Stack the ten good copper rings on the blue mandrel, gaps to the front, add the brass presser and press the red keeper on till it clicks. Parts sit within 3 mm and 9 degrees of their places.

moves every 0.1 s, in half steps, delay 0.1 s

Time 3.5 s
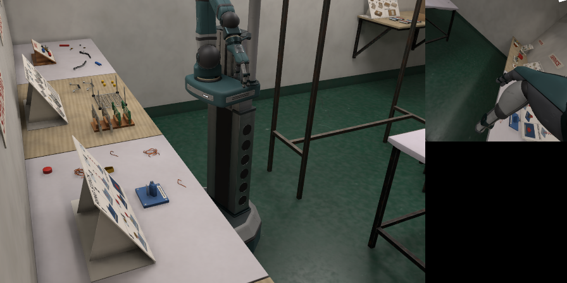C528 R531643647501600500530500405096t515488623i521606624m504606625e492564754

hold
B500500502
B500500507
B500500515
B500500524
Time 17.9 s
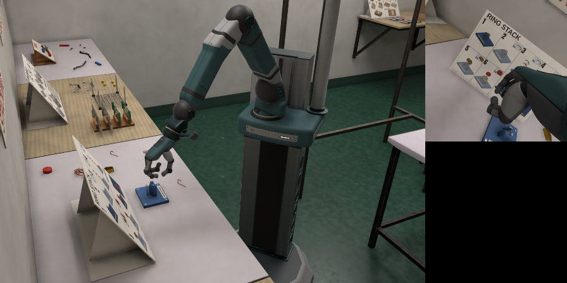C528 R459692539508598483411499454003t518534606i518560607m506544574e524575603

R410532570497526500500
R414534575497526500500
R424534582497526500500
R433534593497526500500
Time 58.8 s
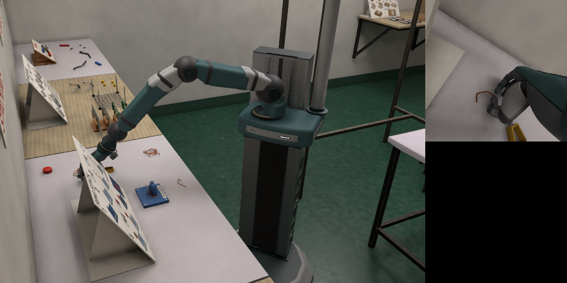C528 R385733591501600491400500491003t518534606i518560608m507543574e478623616

hold
Rt499505500i500495500
hold
Rt500504500
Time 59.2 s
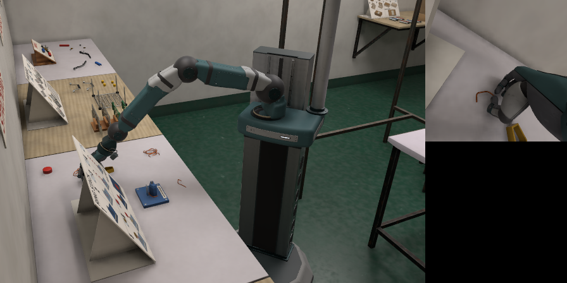C528 R385733591501600491400500491000t518536606i518558607m507543574e478623616

Ri500496500
Ri500496501
Rt500501501i500496501
Rt500503501
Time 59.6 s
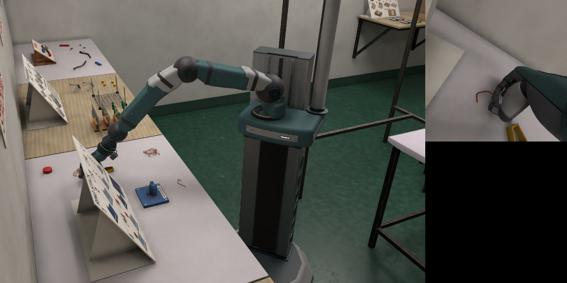C528 R385733591500600491400500491000t518539606i519553607m507543574e478623616

Rt500501499i500498499
Rt501507495i502493495m500500497
Rt502511492i503488492
Rt502514491i503487491m500500497
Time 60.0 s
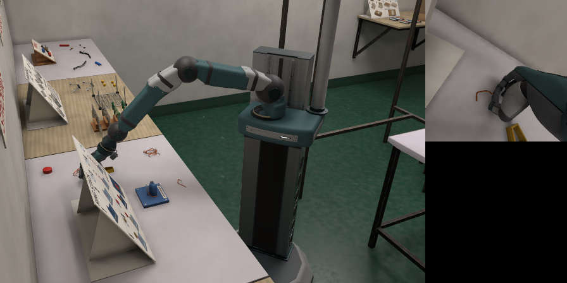C528 R385733591501600491400500492000t518540606i520552607m507543573e478623616

R502506499m500500497
Rm500500497
Rt502513492i503488492m500500497
R501500502t502512493m500500497
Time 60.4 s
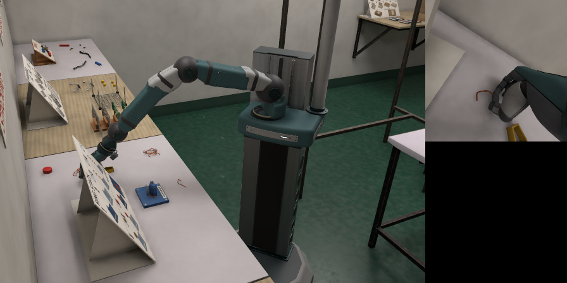C528 R385733591501600491400500491000t518540606i519552607m507543569e478623616

R501492502t501511494i502489493m500500497
R500478500m500500497
R502464499t501510494i502490493m500500497
R509448498498500504500
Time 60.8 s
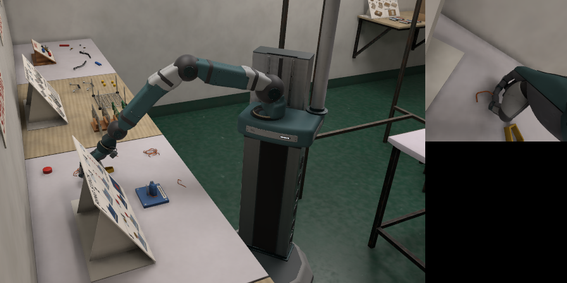C528 R385730591501600491400500491000t518540606i520552608m507544565e479622616

R519438496496502508500m500501498
R542436489492502519500
R564442479488500527500
R581450474484500532500
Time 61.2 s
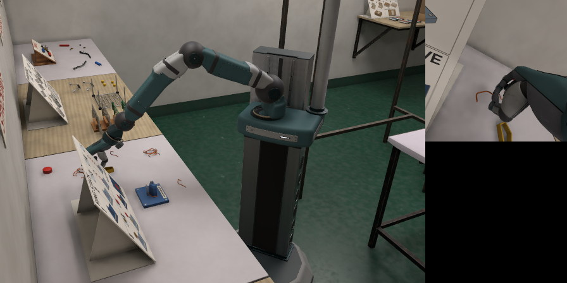C528 R391718590491599487401490493000t518540606i520552608m507544563e484610616

R587456472483500533500
R597464469482500526500
R603472464483498518500
R607478462483496508500
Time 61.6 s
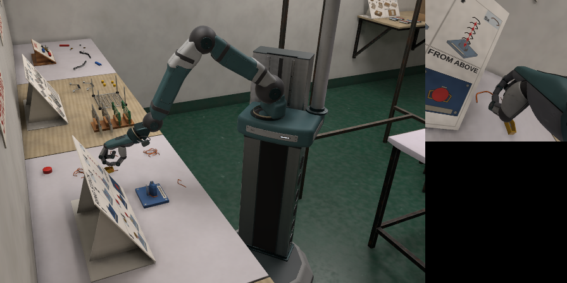C528 R408708584471592475405469495000t518540606i520552608m507545563e493595615

R608484461486496498500
R607494459491494484500
R603506460495494476500
R589516465499494473500
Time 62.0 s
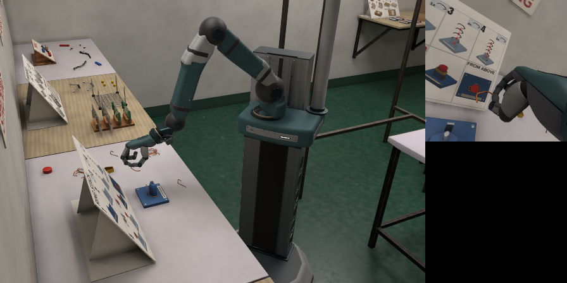C528 R430706576475591467404472494000t518540606i520552608m507545563e502587612

R571526471502496476500
R544532479501496484500
R523534488501498492500
R508524494
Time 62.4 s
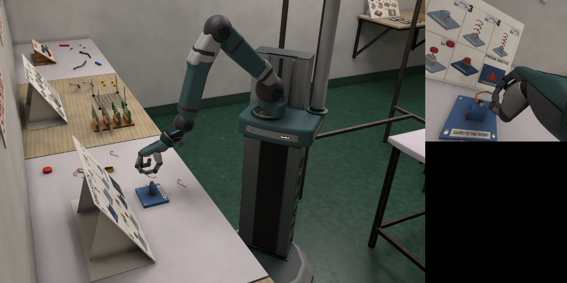C528 R443711571488593466402485492000t518540606i520552608m507545563e506585609

hold
hold
hold
hold
Rt502509495i502490494
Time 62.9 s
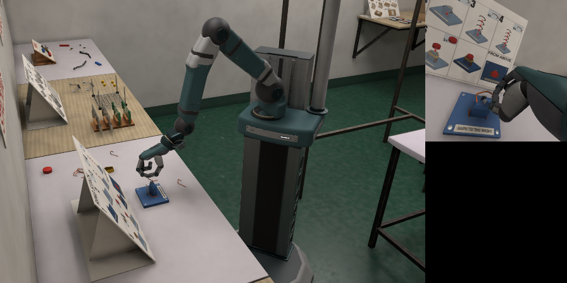C528 R444713571489594466401486491000t518540606i520552608m507545563e504586607

hold
hold
R502510503491510492500
R505520504485518486500
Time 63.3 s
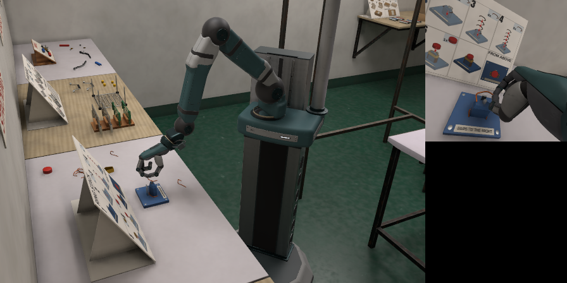C528 R444713571489594466401486491000t518540606i519552608m507544563e504586607

R505522504489514488500
R501518502
hold
R498506501t502507496i502493495
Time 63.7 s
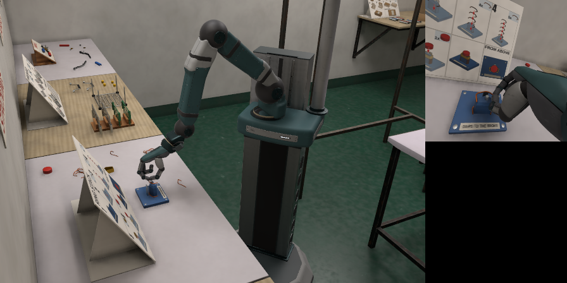C528 R445717571493592461400492501000t518540606i519552608m507544563e502589607

Rt501502499i501497499
Rt500499500i500501500
Rt499497500i498503500
Rt499494501i499505500
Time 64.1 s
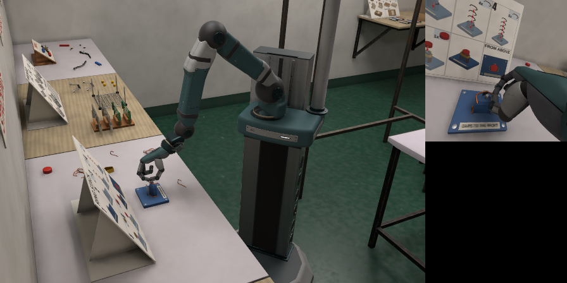C528 R445718571493592461400492501000t518539606i520552608m507544563e502589606

Rt498481500i497518500m500499505
Rt498480501m500500506
Rt499481500m499500507
Rt500492500m499500506
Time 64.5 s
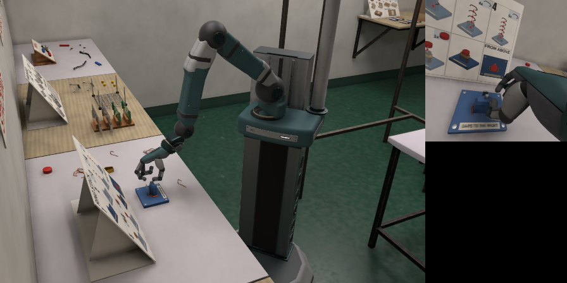C528 R445718571493592461400492501016t516525606i517567608m507544567e502589606

Rt501502500m500499505
Rt500505500m500500503
hold
Rm500500501
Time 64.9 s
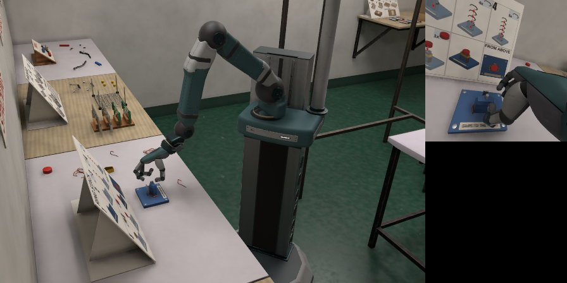C528 R445718571493592461400492501022t517520606i517571608m506543573e502589606

hold
hold
R500492500
R500484500t501505500i501494500
R501480502t501511500i501489500
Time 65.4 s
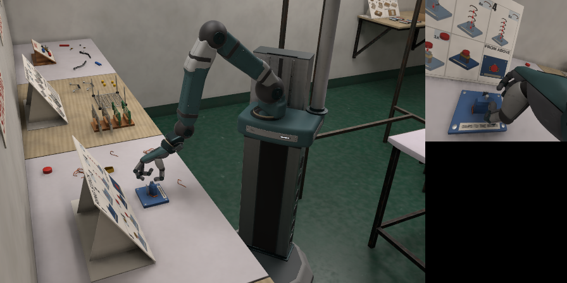C528 R444717571493592461400492501020t516523606i517571608m506543574e502589607

R500476500i501492500
R497472500498500501500t500502499i500497498m500500499
R492468503500502503500t500497500i500497500m500501500
R474470512497504510500t500498500
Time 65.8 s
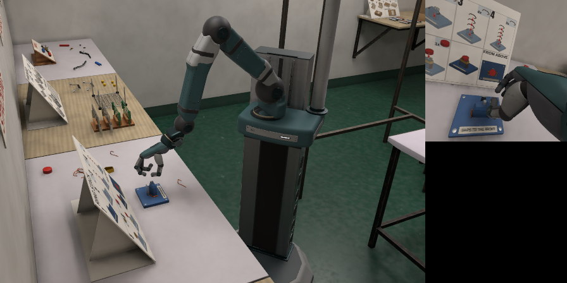C528 R444712571492592461400492501007t517531606i518562607m506543574e505585608

R453476521498504517500t500502500m500500501
R430486530497506525500t500504500
R414492535495508529500t500501499i500498498
R407500540498510527500t501505498i501494497m500500497
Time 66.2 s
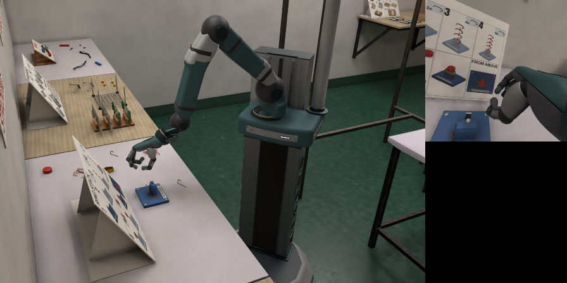C528 R433707576478589459402478505005t517532606i518560608m506543575e504585611

R404506542501510522500t500500499i500499499m500500499
R401514542505508514500t501503499i501498499m500500498
R400520543508508504500t500500501i499503501m500500502
R401524542510508497500i499503501
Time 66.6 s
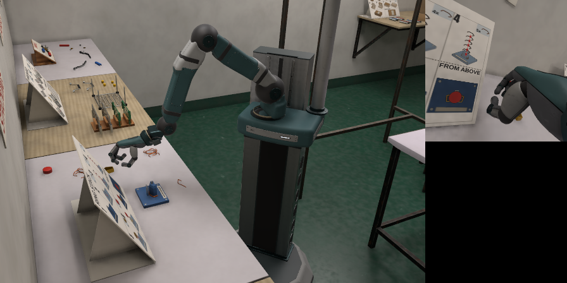C528 R412709584465586462406466510001t518534605i519557606m506543573e495594614

R403526544510506490500
R406532541513506480500i500501501
R410538540515504474500
R415540537514502469500
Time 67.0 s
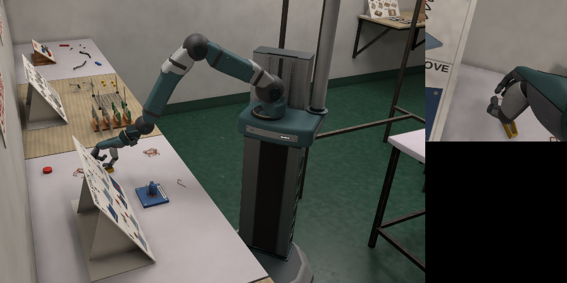C528 R393715592473592471404475512003t518534606i518560608m506543575e487603618

R421538535513502468500
R435538529510502470500
R448538524508502477500
R468536517505500486500
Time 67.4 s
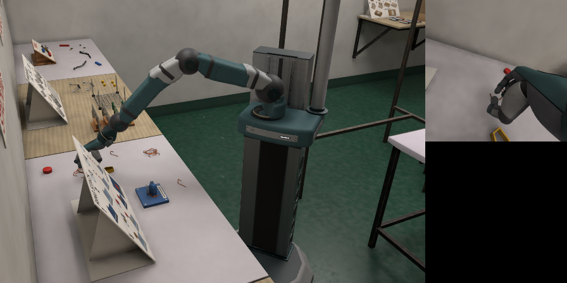C528 R379724598493597478401496512003t518534606i518560608m506543575e480617620

R483532510
R494520505502500499500
hold
hold
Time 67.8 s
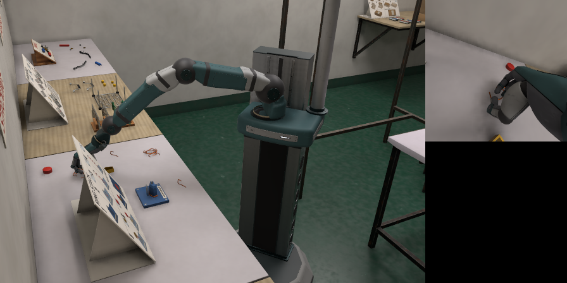C528 R376729600498598480401500511003t518534606i518560608m506543575e476626621

hold
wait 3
R500512500
R500522500
R500524500
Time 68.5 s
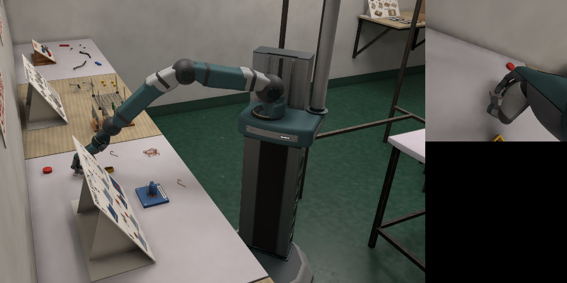C528 R376731600498598480401500511003t518534606i518560608m506543575e476627621

R500516500
hold
hold
Rt500504501i500495501
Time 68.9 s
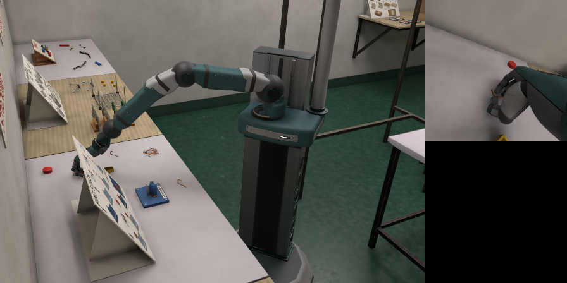C528 R375733600497598480401500511002t518534606i518559607m506543575e476630621

hold
hold
R502508499t500502500i501495500
hold
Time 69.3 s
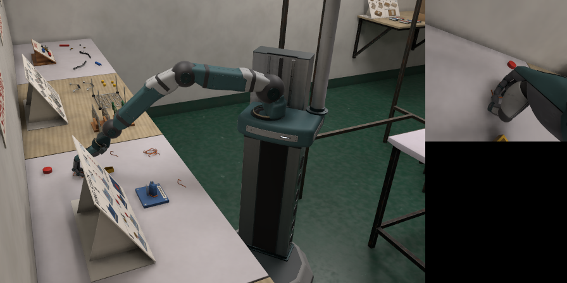C528 R375733600497598480401500511000t518538606i519555608m506543574e476629621

hold
Rt500501498i500498498m500500499
Rt500507495i501493495m500500497
Rt501512492i502488492
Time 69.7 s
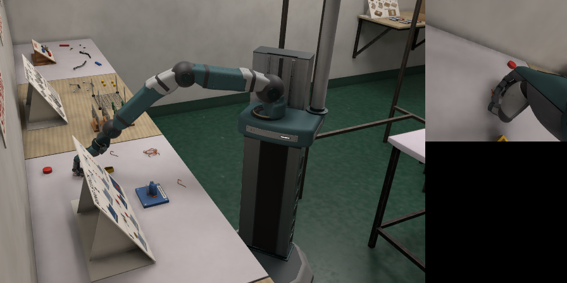C528 R375733600497598480401500511000t518538606i519553607m506543574e476630621

Rt502513493m500500497
Ri503488493m500500497
Rm500500497
Rm500500497
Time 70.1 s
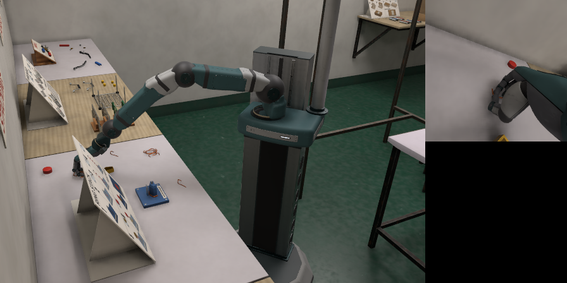C528 R375733600497598480401500511000t518539605i519552607m507544570e476630621

hold
R502500499t501512494i502489494m500500497
R503492500t501511494i502490494m500500497
R503478500t501510494m500500497
R506468501503496498500t501507496i501494496m500500497
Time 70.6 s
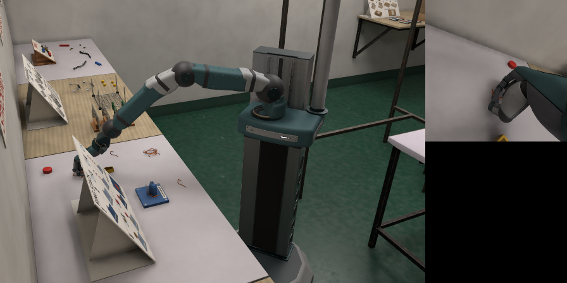C528 R375732600498598480401500511000t518539606i519552608m507544566e476629621

R517468500514484492500t500503498i500497498m500501498
R532472499525468486500
R546482501533454480500m500501499
R556488501536444475500t501505497i501496497
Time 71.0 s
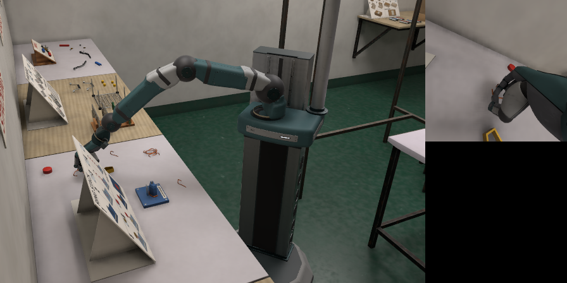C528 R379726600504599489400504500000t518538606i519552607m507544563e477623621

R558492501537438472500t501506497i501495497
R558494501534434472500t501507496i501494496
R555492503531432471500t501508496i501493496
R555492503528430471500t501509495i502492495
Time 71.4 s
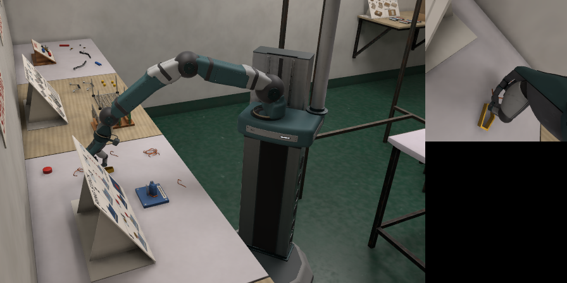C528 R391725602520596520411526463000t518539606i519552607m507545563e479619619

R554492502523430470500
R554492502520430470500
R551492501517430470500
R550492503513428468500
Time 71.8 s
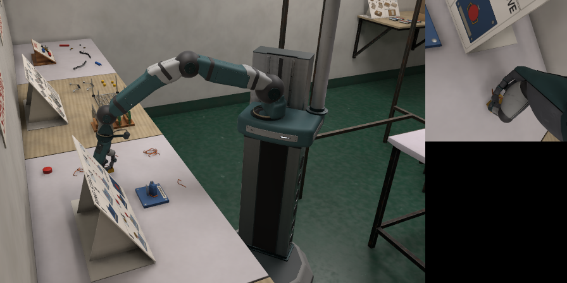C528 R403722604521586547445550433000t518539606i519552607m507545563e480619617

R548494501510428467500
R547496499506428465500
R546496501502428466500
R546496501499430466500
